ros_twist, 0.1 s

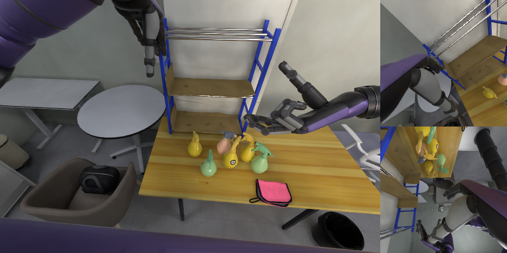R 622 -227 1282, 51 84 20, -35 41 -84, 168, tips 26 -19 216, 41 182 218, 11 183 219, -17 70 116, -37 68 104. L 741 189 1345, 0 0 -100, -100 0 0, 168, tips 26 18 216, 37 -182 218, 7 -183 219, -22 -184 213, -49 -181 180. Camera 122 7 1595, 71 6 -70, 8 -100 0

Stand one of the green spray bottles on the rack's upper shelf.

right_twist: {linear: {x: 0.020, y: -0.048, z: -0.053}, angular: {x: 0.53, y: 0.97, z: -0.41}}
right_gripper: {position: 0.168}
right_thumb: {thumb_x: 0.000, thumb_y: 0.000, thumb_z: 0.000}
right_index: {index_x: 0.000, index_y: 0.000, index_z: 0.000}
right_middle: {middle_x: 0.000, middle_y: 0.000, middle_z: 0.000}
right_ring: {ring_x: 0.000, ring_y: 0.000, ring_z: 0.000}
right_little: {little_x: 0.000, little_y: 0.000, little_z: 0.000}
left_twist: {linear: {x: 0.000, y: 0.000, z: 0.000}, angular: {x: 0.00, y: 0.00, z: 0.00}}
left_gripper: {position: 0.168}
left_thumb: {thumb_x: 0.000, thumb_y: 0.000, thumb_z: 0.000}
left_index: {index_x: 0.000, index_y: 0.000, index_z: 0.000}
left_middle: {middle_x: 0.000, middle_y: 0.000, middle_z: 0.000}
left_ring: {ring_x: 0.000, ring_y: 0.000, ring_z: 0.000}
left_little: {little_x: 0.000, little_y: 0.000, little_z: 0.000}
